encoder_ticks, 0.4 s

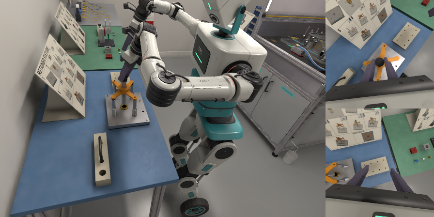R joints 104 72 -84 120 -97 94 61, 462 -344 240, 38 -9 -92, -25 -97 0, 82. L joints 95 17 -80 104 -102 85 53, 471 -44 216, 34 -23 -91, -56 -83 0, 33. Torso joints 364. Base. Camera 446 761 709, -17 -75 -64, -99 13 11
3229,2865,1095,3412,942,3112,2743,82,3131,2236,1132,3226,884,3012,2652,33,364,0,0,2048

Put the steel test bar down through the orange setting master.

3245,2865,1077,3414,945,3107,2744,82,3115,2242,1096,3242,858,2980,2668,0,365,0,0,2048
